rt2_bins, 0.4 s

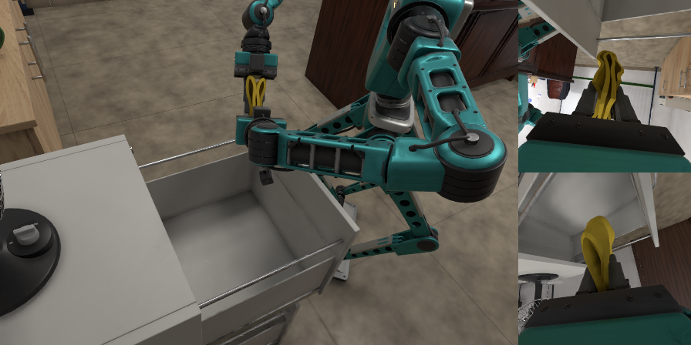R 340 285 794, -23 67 -71, -95 -32 0, 18. L 322 329 797, 29 -82 -50, 94 33 0, 33. Camera 195 942 1326, 11 -66 -74, -95 -28 11

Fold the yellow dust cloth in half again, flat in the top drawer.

0 128 128 128 128 128 128 209 128 128 128 128 128 128 178
